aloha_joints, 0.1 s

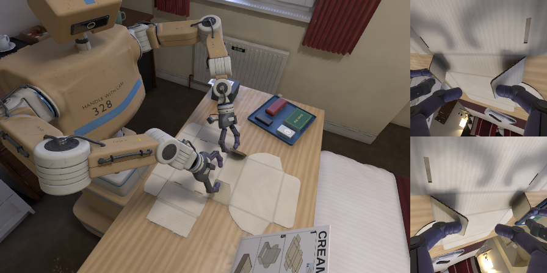R joints 109 19 -114 89 -35 -2 66, 555 -45 67, 44 47 -77, -24 88 40, 48, tips 0 -33 133, 0 31 131. L joints 109 23 -111 91 -38 -2 63, 554 71 72, 44 -46 -77, 23 89 -40, 48, tips 0 33 133, 0 -31 130. Torso joints 379. Base. Camera 644 -485 736, -23 64 -73, 91 41 7
[1.902, 0.409, -1.944, 1.589, -0.662, -0.042, 1.106, 0.38, 0.000, 0.033, 0.133, 0.000, -0.031, 0.130, 1.910, 0.326, -1.988, 1.545, -0.615, -0.034, 1.149, 0.38, 0.000, -0.033, 0.133, 0.000, 0.031, 0.131, 0.379, 0.000, 0.000, 0.000]

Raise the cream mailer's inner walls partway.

[2.016, 0.469, -1.957, 1.671, -0.766, 0.039, 1.174, 0.38, 0.000, 0.033, 0.131, 0.000, -0.032, 0.131, 2.015, 0.392, -1.972, 1.641, -0.741, 0.035, 1.208, 0.37, 0.000, -0.033, 0.131, 0.000, 0.031, 0.131, 0.380, 0.000, 0.000, 0.000]
